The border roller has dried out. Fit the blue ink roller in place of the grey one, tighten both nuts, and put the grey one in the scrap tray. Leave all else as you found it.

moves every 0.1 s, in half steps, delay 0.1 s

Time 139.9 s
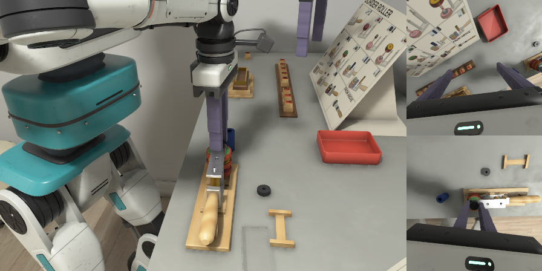C531 R509594400500600501489501401025e466513340 L565562460499600501452501412128e532523520

R498500500500432500500
R500500500500476500500
hold
hold
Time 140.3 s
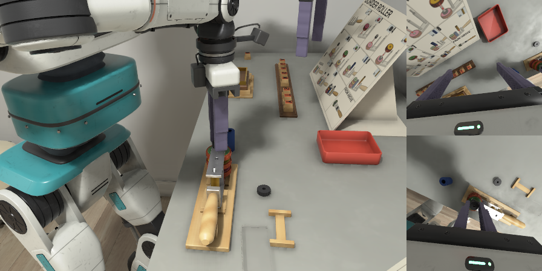C531 R509594400499600501520501402025e466513340 L565563460499600501452501412128e532523520

R500500500500500500515
R500500500500500500508
hold
hold
hold
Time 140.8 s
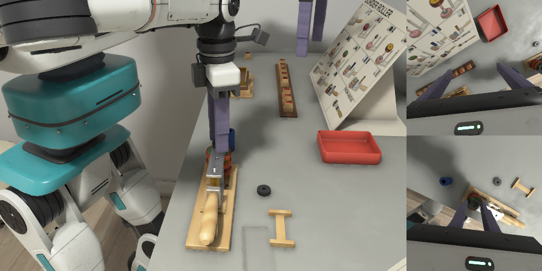C531 R509594400499600501520501402040e466513340 L565563460499600501452501412128e532523520

hold
R500500500500508500500
R500500500500550500500
R500500500500594500500
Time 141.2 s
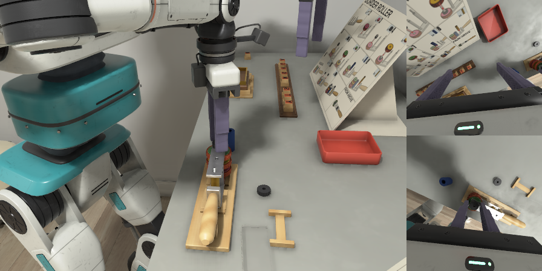C531 R509594400499600501518501402033e466513340 L565563460499600501452500412128e532523520

R498500500500614500500
R498500500500618500500
R500500500500618500500e499476510
R502500502500618500500
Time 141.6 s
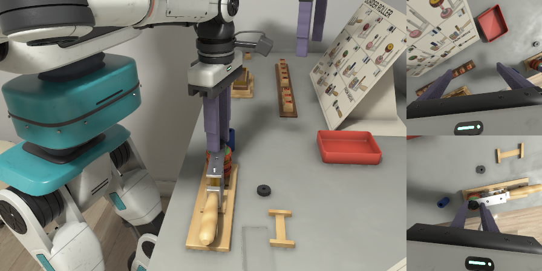C531 R509594400500600501442501418033e465510340 L565563460499600501452501412128e532523520

R500500500500618500500
R498500500500616500500
R498500500500616500500
R500500500500618500500e496472513
